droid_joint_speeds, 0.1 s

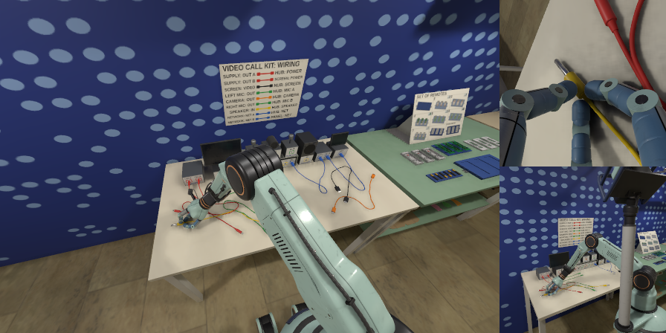R joints -21 55 87 -104 -42 -135, 488 390 15, -1 72 -69, 1 -69 -72, 10, tips 0 -15 147, 12 4 146, -11 4 146. Torso joints 277. Base. Head -14 44. Camera 52 190 731, 70 -17 -69, -24 -97 0

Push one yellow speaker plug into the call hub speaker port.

[0.00, 0.00, 0.00, 0.00, 0.00, 0.00, 1.00, 0.000, 0.000, 0.000, 0.011, 0.004, 0.010, -0.006, 0.009, 0.010, 0.000, 0.000, 0.000, 0.00, 0.00, 0.00]
